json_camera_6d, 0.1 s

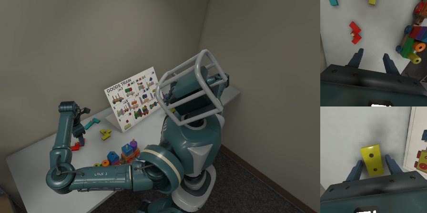R 81 27 1372, -8 75 66, -81 -44 40, 65. L -411 163 938, -8 74 66, 71 51 -49, 58. Base. Camera 938, 8 -75 -66
{"right": {"position": [0.081, 0.027, 1.372], "rotation": [-0.585, 0.498, -0.640, -0.807, -0.439, 0.396], "gripper": 0.065}, "left": {"position": [-0.411, 0.163, 0.938], "rotation": [0.703, -0.428, 0.567, 0.706, 0.512, -0.489], "gripper": 0.058}, "base": [0.000, 0.000, 0.000]}

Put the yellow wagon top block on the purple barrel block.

{"right": {"position": [0.080, 0.030, 1.374], "rotation": [-0.578, 0.502, -0.644, -0.812, -0.434, 0.390], "gripper": 0.065}, "left": {"position": [-0.411, 0.163, 0.939], "rotation": [0.703, -0.429, 0.567, 0.707, 0.512, -0.488], "gripper": 0.058}, "base": [0.000, 0.000, 0.000]}
